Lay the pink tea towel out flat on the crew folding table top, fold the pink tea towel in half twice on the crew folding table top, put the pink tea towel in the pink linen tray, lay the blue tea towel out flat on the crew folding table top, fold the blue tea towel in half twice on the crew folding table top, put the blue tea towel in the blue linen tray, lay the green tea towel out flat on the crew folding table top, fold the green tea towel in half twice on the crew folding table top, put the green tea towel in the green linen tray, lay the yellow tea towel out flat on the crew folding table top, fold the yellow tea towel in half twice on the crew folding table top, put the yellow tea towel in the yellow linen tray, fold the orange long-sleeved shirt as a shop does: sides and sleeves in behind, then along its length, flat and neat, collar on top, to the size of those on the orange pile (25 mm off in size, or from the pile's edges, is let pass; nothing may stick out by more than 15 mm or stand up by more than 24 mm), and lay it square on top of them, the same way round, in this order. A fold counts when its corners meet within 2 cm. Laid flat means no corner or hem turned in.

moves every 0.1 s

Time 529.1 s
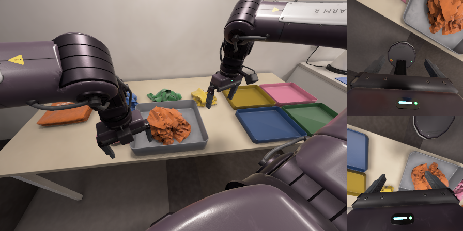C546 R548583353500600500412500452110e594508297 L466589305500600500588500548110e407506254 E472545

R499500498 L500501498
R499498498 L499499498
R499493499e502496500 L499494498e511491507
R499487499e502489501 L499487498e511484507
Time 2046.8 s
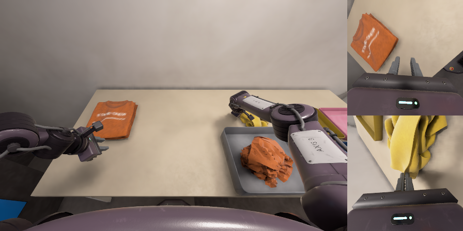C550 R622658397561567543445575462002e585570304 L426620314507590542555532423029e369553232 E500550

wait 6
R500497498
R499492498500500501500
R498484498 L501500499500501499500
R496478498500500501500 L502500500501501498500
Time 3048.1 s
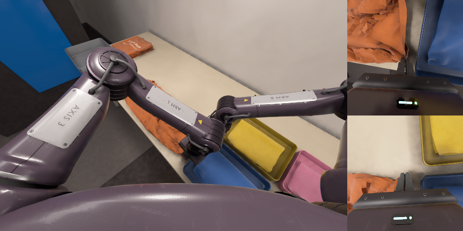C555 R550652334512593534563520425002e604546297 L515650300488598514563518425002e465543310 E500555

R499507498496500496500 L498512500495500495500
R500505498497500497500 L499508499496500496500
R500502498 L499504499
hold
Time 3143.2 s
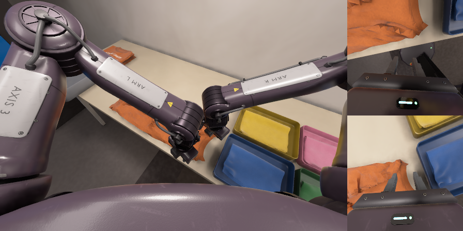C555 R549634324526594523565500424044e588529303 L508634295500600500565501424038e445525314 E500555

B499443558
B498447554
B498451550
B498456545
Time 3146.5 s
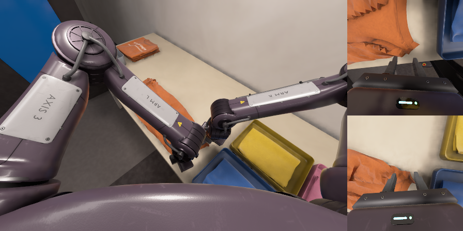C555 R545646322511594531579511440051e599538300 L507647293495599510542511410045e458531310 E500555

R499499499500500500495 L500499499500500500495
L499499499
hold
R499499499500500500505 L499499499500500500505
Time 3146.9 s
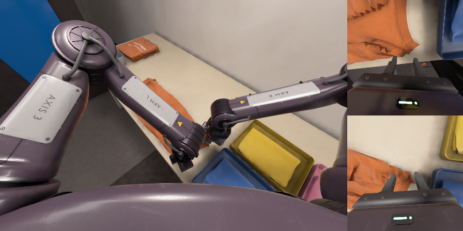C555 R545646322511594531579511440051e599538300 L506647293495599510542511410044e458531310 E500555

hold
hold
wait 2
R499498499 L498499499
hold
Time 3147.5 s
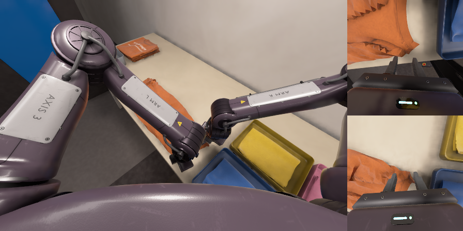C555 R545646322511594531579511440046e599538300 L506647293495599510541511410040e458531310 E500555

hold
hold
R499501499 L499502499
R499504499 L500506500
R499509499e502512500 L500511501
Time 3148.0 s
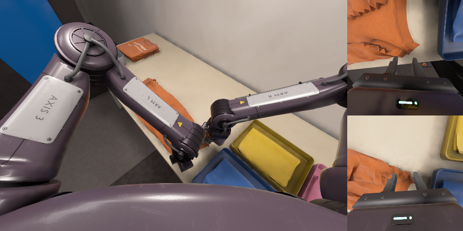C555 R545647322511594531579511440046e599539300 L507649293495599510542511410040e458532311 E500555

R499513499e504519499 L499515502e498517504
R500514499e503517500 L499516502e494523505
R500513500 L499515501e497519503
R499511499 L499512500
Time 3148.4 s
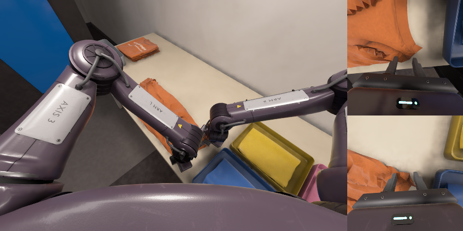C555 R545652322511594531579510440046e599545300 L506655294495599509542511410040e457540312 E500555

R499509499 L500508499
R499508499 L500506499e499508501
R499507498 L500505499e495511502
R498504499 L499503500e493511502
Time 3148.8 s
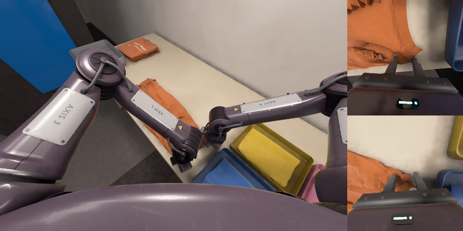C555 R545658322511594531579510440046e599548301 L507659294495599510542511410040e457545312 E500555

L499502499e495509501
R499500498
hold
hold
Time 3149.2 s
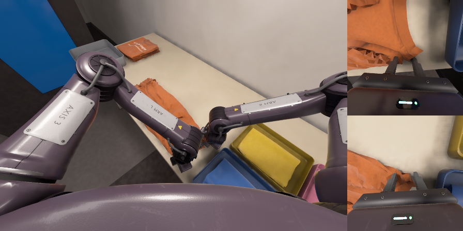C555 R545657322511594531579511440046e599548301 L507659294495599510541511410040e456546313 E500555

L499501499
hold
R499500499500500500494 L499500499500500499494
hold
hold
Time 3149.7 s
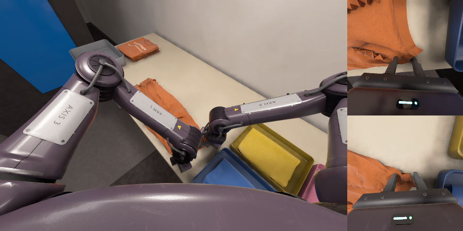C555 R545657322511594531579511440046e599548301 L507659294496599510542511410040e456546313 E500555

R499499499500500500504 L499500499500500500504
hold
hold
R499499500500500500492 L499500499500500500494
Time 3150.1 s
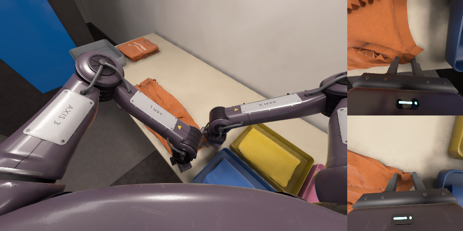C555 R545657322511595531579511440040e599548301 L507659294496599510542511410034e456546313 E500555

hold
R498499500500500500490 L499501499499500500494
R498499500500500500490
R498499500500500499490 L499501499500500500493
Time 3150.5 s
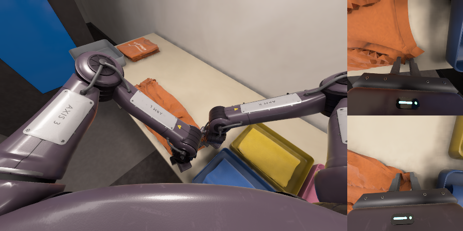C555 R545657323511595531579511440026e599548301 L506659294495599510541511410023e456546313 E500555

L499501500
R498499500500500500492 L499502500500500499493
R498500500
R499500500500500500496 L498502499499500500496
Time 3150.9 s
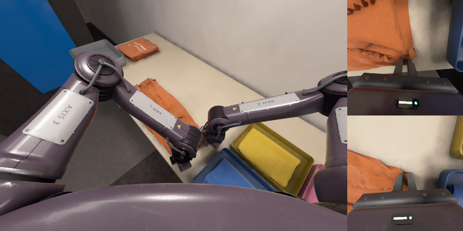C555 R544657323511595531579510439012e598548301 L506659295496599511542511410012e456546313 E500555

R499500499 L498503500
R499500500
R498500500 L498503500
R498499500 L498503501
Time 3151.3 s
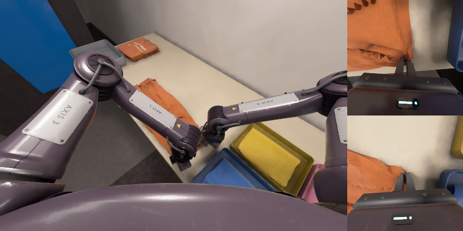C555 R544657323511595531579510440007e598548302 L506658296496599510541511410007e455546313 E500555

R498499500500500500495 L498503501
L498503501
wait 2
R500500500
hold
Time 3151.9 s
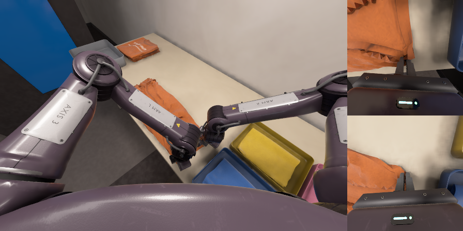C555 R544657324511595531579511440004e598548302 L506658296496599510541511410007e455545313 E500555

hold
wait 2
R500498500500501499500 L498501500500499500500
R500496501500502499500 L498499501499498499500
R499492502499504499500 L498494501498495499495
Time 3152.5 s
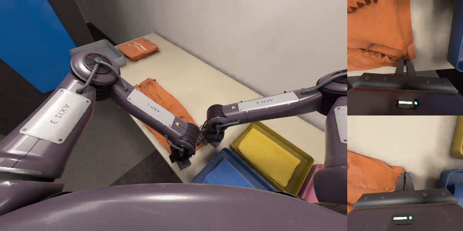C555 R544656324512595530578510439004e597548302 L506658296496600509543510410006e454545313 E500555

R499489502498506498500 L498489501498493499500
R501486503498506497500 L499486500498493498500
R501486503498507497500 L500484500498493498500
R500486502498507497500 L499484501497492499500
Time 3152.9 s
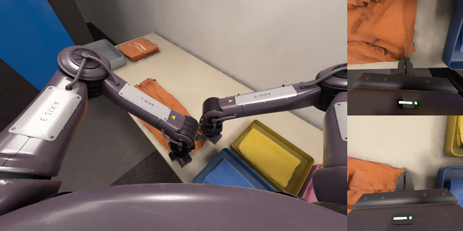C555 R544651325517595526572506431003e595545303 L506652297498600506552506415002e449543313 E500555

R500487502498507497500 L499484502497492499500
R500487503498507498500e490490505 L499485501497493498500
R500488502498506498500e489487505 L499486500498493498500
R500491501499504498500e491489504 L499490500499495499500
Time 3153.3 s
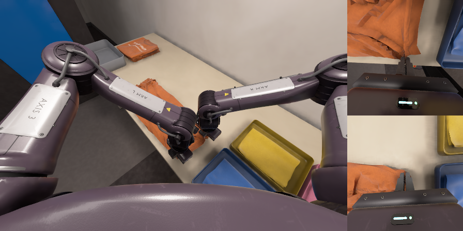C555 R545646327523595521565501424003e591542305 L506646297500600501562501422002e444541313 E500555

R501495500499503499500e492492503 L499494500499497500500
R501497500
L500499499
hold
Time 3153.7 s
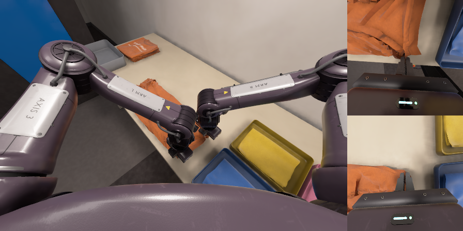C555 R545645327524595520564500423003e589539305 L506645298500600500564500423002e444540313 E500555

hold
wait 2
R499497499 L499497499
R500493500 L499493499
R500486500e498487499 L500487500
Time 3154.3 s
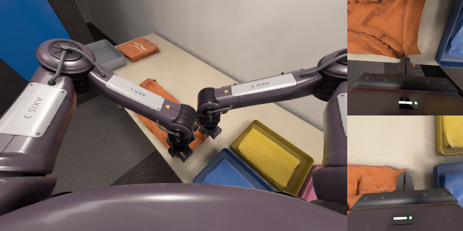C555 R545643327524595520564500423003e590539305 L506643298500600500564501423002e443539313 E500555

R500480500e496478498 L500482500
R501476500e499479496 L499478499
R501475500e502484494 L499476498
R501475500e500481494 L499475499e493485496
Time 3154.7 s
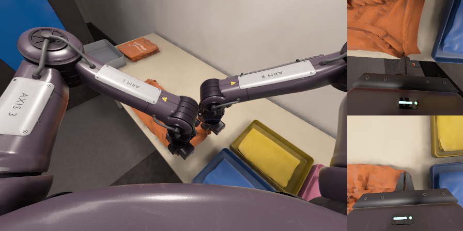C555 R545634328523595520564500423003e590529303 L506635298500600501564501423002e441534312 E500555

R501476500500500499500e497477494 L500476500e494484496
R500476501e497479494 L500476499e495486497
R500476501e498480493 L500476498e494487497
R501476500e499478491 L501476498e495487496
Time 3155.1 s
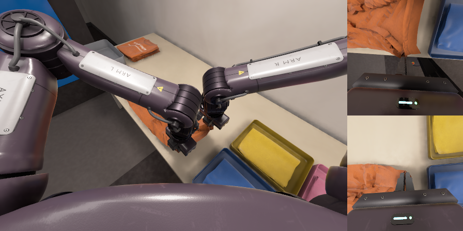C555 R546622329524595520564500423003e590520300 L506623298500600500564500423002e439527310 E500555

R502476499e500480490 L502476497e497487496
R502475498e500480489 L503476496e499481494
R502475497e499478487 L503476496e500476491
R503476497e501482487 L503476496e499479491
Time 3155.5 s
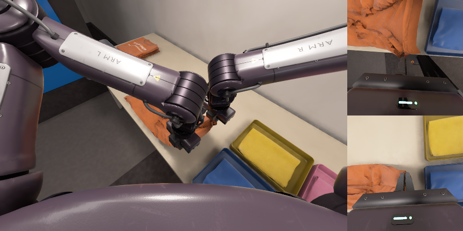C555 R547612328524595520564500423003e590510294 L507612297500600501564501423002e439519307 E500555

R503476498e504487488 L502476496e497485493
R504476498e503485487 L502476496e497487494
R504476498e500481485 L503476496e498482491
R504476498e501484485 L503476496e499478488
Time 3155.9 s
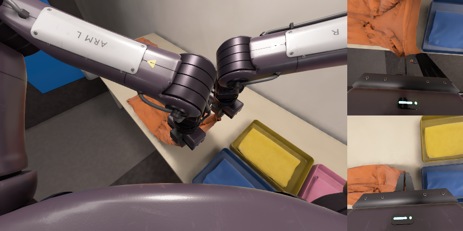C555 R549602328524595520564500423003e592503287 L509602296500600500564500423002e439511304 E500555

R504476497e504490487 L504476495e499482489
R504477497e504492488 L504478496e499488492
R503479498e500489488 L503481497e499491494
R502484499e497488490 L501486498
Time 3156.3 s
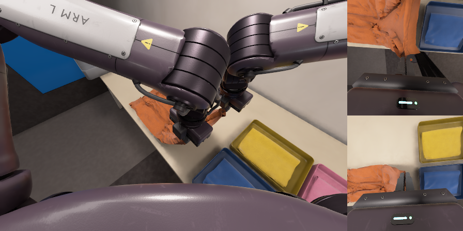C555 R551592327524595520564500423003e593498281 L511593295500600500564501423002e438505300 E500555

R500490499e496491493 L500491498
Re496495497
hold
hold
R499499498
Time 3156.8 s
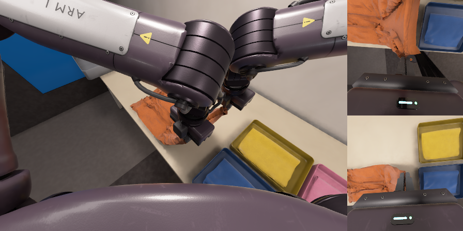C555 R551591327524595520564500423003e593495278 L511592295500600500564501423002e439504299 E500555

hold
hold
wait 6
B502502500
B508506500
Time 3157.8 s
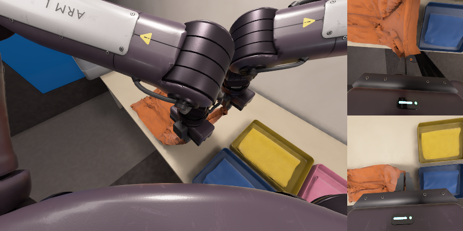C555 R551591327524595520564500423003e592495279 L511592295499600500564501423002e438504299 E500555

B516513500
B524521499
B532527499
B538532500
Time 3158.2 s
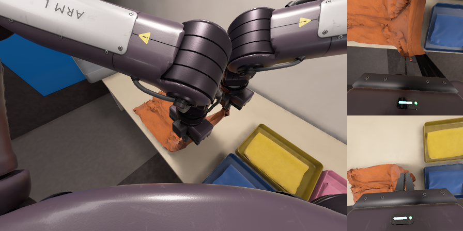C555 R550591328524595520564500423003e589495282 L510592296499600501564501423002e435504303 E500555

L498499499 B543536500
B547539498
B549540498
B549541500
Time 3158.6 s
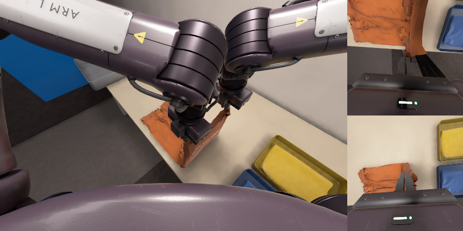C555 R549591329524595520564500423003e588495282 L509591296499600501564501423002e434504302 E500555

B548541500
B545538499
B541534499
B536530499
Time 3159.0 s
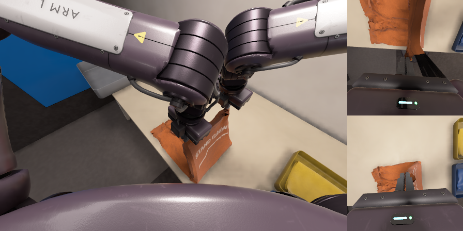C555 R550591328524595520564500423003e591495281 L510591296500600500564500423002e437504301 E500555

B530526501
B523519499
B516512498
B507505500
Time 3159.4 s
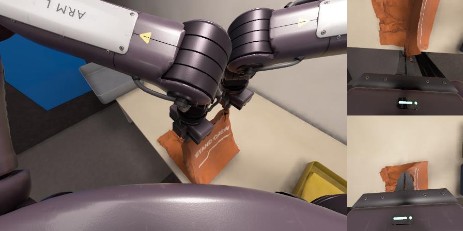C555 R550591328524595519564500423003e591496279 L510592295499600500564500423002e438504299 E500555

hold
hold
R500501501
hold
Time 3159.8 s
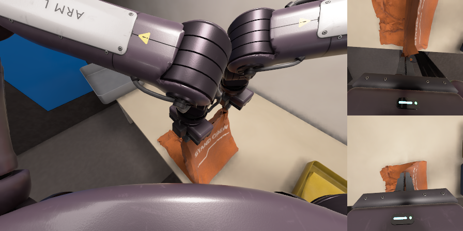C555 R550591328524595520564500423003e590496281 L510592296499600501564501423002e436505302 E500555

hold
hold
hold
hold
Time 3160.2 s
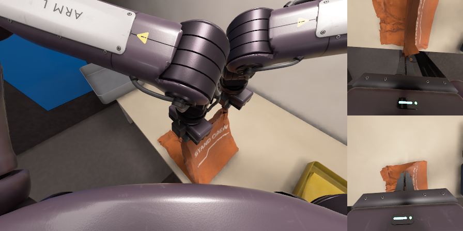C555 R550591328524595520564500423003e591496281 L510592296500600500564501423002e437505301 E500555

hold
hold
hold
hold
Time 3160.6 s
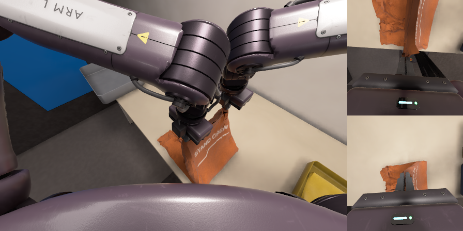C555 R550591328524595520564500423003e591496281 L510592296500600500564501423002e437505301 E500555

hold
hold
R499504501 L499504501
R499507502 L498508502500500499500
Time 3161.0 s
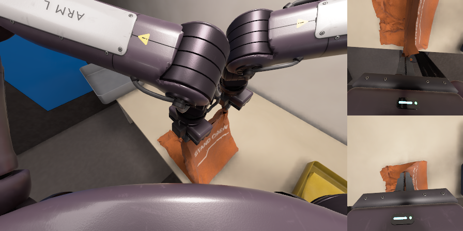C555 R550592328524595520564500423003e591496281 L510593296500600501564501423002e437505301 E500555

R499514503499500498500 L498513502499500498500
R498519504 L497518503499499497500
R496522504499500498500 L497521503500499496500
R496523503498500498500 L498522503500500496500
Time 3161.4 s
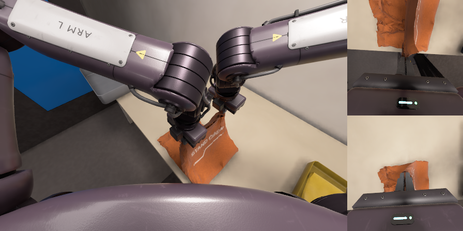C555 R549600329527595518564497423003e588498286 L509600296504600500564497423002e435509304 E500555

R497522504498500498500 L498522504499500496500
R497520506499500498500 L498521505499500496500
R495519508499500498500 L495520507500499497500
R493519509499500498500e486506512 L493520508499499497500e492509503
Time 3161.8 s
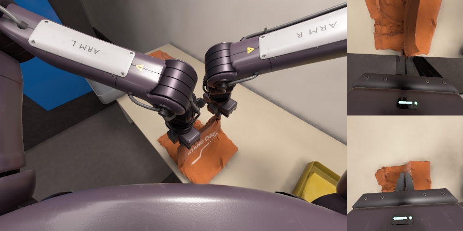C555 R548608332529594516564493423003e583502293 L508609299509600499564493424002e431515307 E500555

R493519510499500498500 L491520509499500496500
R492519510499500498500 L491519510499500496500
R492518510499500498500 L492519510499500497500
R492519510499500498500 L492519511500500497500
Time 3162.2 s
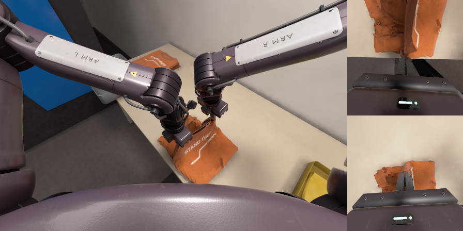C555 R545616336532593515564490423003e575506299 L505617302514599498564489424002e426520308 E500555

R491519510498500499500 L491519511500500496500
R490519509498500498500 L490519511499499496500
R490518510 L490519510499499497500
R491517511499499498500 L490518510499500497500
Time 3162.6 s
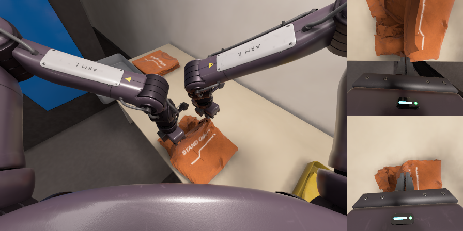C555 R541623340534593513563487424003e568512305 L501625307519598497564485424002e420526308 E500555

R491516511499499497500 L490517511498500496500e488508499
R490516512499500497500 L490517511498500496500e489508498
R489516512499500497500 L490517511499500497500
R490517511498500497500 L490518511499499497500
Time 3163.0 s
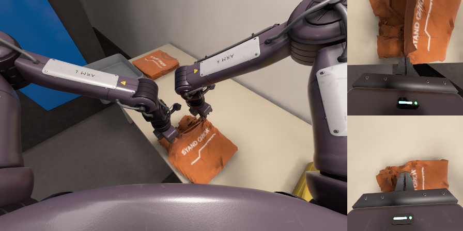C555 R538629344538592511563483424003e559518309 L498631311524597495563481424002e415531307 E500555

R491516511 L491517511498499496500
R491516511499500498500 L492516511498499496500
R490516512499499497500 L491516511498500496500
R490516512498499497500 L490517511498500496500
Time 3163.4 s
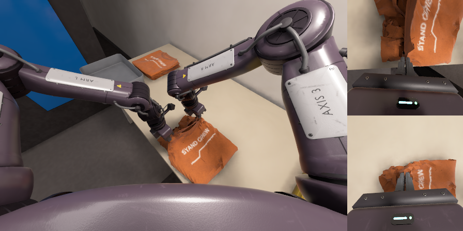C555 R534637349542590509563479425003e551525312 L494639316530595492562474426002e409536306 E500555

R490515512498500497500 L489517512498499496500
R490515511498500497500e485522504 L490517512497499496500
R490515510 L490516510497500496500
R491514510499500498500 L491514509498500496500
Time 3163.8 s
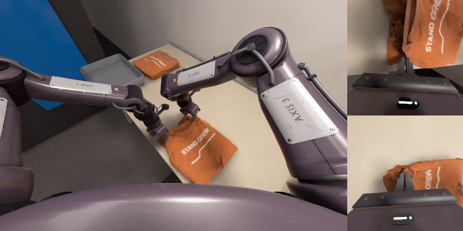C555 R530643353544589507562475426003e543535313 L490645320535593489561469427002e406542305 E500555

R494510508499500498500 L493510506
R495507505 L495507504499499499500
L498504502
L499502501
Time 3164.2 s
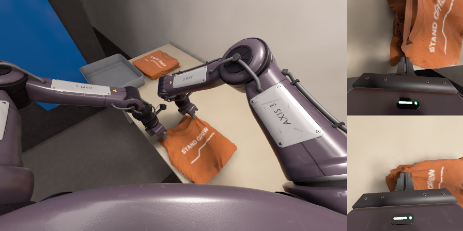C555 R528646355546589506562473426003e539539313 L489648322537592488561466428002e405544304 E500555

hold
hold
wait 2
R499502501
R499503502 L499502501
